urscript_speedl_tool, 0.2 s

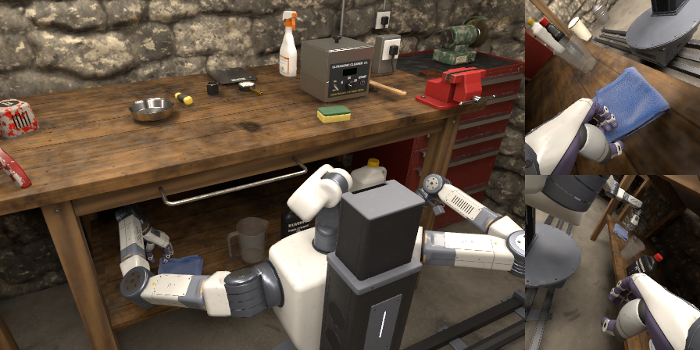R 454 856 1054, 1 100 1, -100 1 9, 30, tips 15 24 125, 21 70 126, 4 69 125, -13 70 121, -28 72 109. L -409 994 1093, -17 99 -3, -97 -17 -19, 24, tips 15 -27 124, 21 -66 125, 4 -67 125, -13 -67 121, -28 -69 109. Base. Camera 1477, -1 50 87, 100 2 0

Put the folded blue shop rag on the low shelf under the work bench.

speedl(in_tool([0.000, 0.000, 0.000, 0.00, 0.00, 0.00]), a=5) # right
rq_move(175) # right
set_thumb([0.000, 0.000, 0.000]) # right
set_index([0.000, 0.000, 0.000]) # right
set_middle([0.000, 0.000, 0.000]) # right
set_ring([0.000, 0.000, 0.000]) # right
set_little([0.000, 0.000, 0.000]) # right
speedl(in_tool([0.004, -0.024, -0.045, 0.12, 0.06, -0.49]), a=5) # left
rq_move(190) # left
set_thumb([0.000, 0.000, 0.000]) # left
set_index([0.000, 0.000, 0.000]) # left
set_middle([0.000, 0.000, 0.000]) # left
set_ring([0.000, 0.000, 0.000]) # left
set_little([0.000, 0.000, 0.000]) # left
set_base([0.000, 0.000, 0.00])
